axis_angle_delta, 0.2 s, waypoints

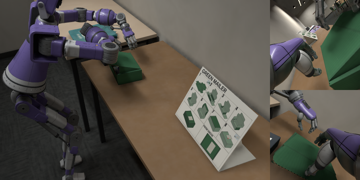R 432 30 955, 17 0 -98, 98 1 17, 86, tips 15 -6 124, 21 94 125, 4 94 125, -12 95 122. L 577 96 915, 14 -37 -92, -2 93 -37, 33, tips 15 -22 125, 21 -70 125, 4 -71 125, -12 -71 122. Base. Camera 137 -1655 1818, 20 80 -57, 96 -29 -7

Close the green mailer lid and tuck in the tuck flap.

right position: -0.2 0.9 -0.2; rotation: -0.32 0.94 0.05 0.4; gripper: 8.3; thumb: 0.1 0.3 0.0; index: 0.0 0.0 0.0; middle: 0.0 0.0 0.0; ring: 0.0 0.0 0.0
left position: -2.7 2.8 0.6; rotation: -0.98 0.16 -0.12 8.6; gripper: 2.9; thumb: 0.0 -0.1 -0.1; index: 0.0 -0.1 0.0; middle: 0.0 0.0 0.0; ring: 0.0 0.1 0.0
base: 0.0 0.0 0.0
